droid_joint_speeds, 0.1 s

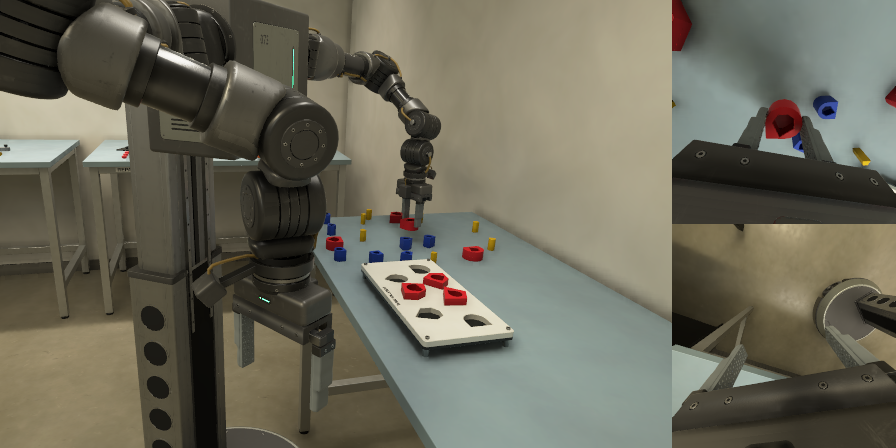R joints 103 76 -125 122 -69 -9 -114, 345 -476 1008, 0 0 -100, -92 38 0, 110. L joints 81 74 -119 108 -54 -14 -11, 357 504 913, 2 0 -100, 75 -66 1, 45. Torso joints 886. Base. Camera 538 -934 1357, -27 91 -31, 96 29 4

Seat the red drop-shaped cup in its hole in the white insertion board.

[0.00, 0.00, 0.00, 0.00, 0.00, 0.00, 0.01, 0.00, -0.03, -0.47, 0.17, 0.49, -0.36, -0.26, 1.19, 0.62, 0.000, 0.000, 0.000, 0.00]
